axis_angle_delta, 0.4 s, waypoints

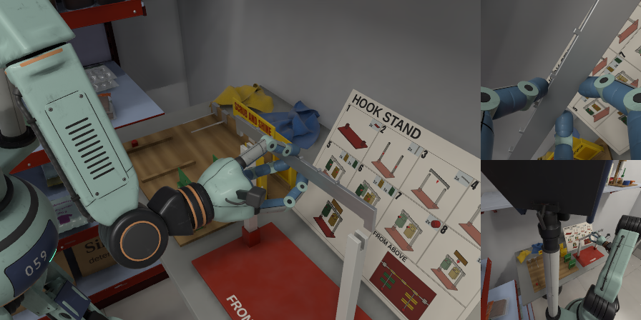R 566 52 293, 68 74 1, 0 1 -100, 31, tips 0 -21 146, 21 14 146, -19 15 146. Base. Camera 641 -471 672, -23 78 -58, 97 25 -4

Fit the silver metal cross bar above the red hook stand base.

position: 0.3 0.1 -0.6; rotation: -0.55 0.29 -0.78 0.1; gripper: 1.7; thumb: 0.0 1.5 -0.7; index: -0.3 -1.0 -0.3; middle: 0.2 -0.9 -0.2
base: 0.0 0.0 0.0
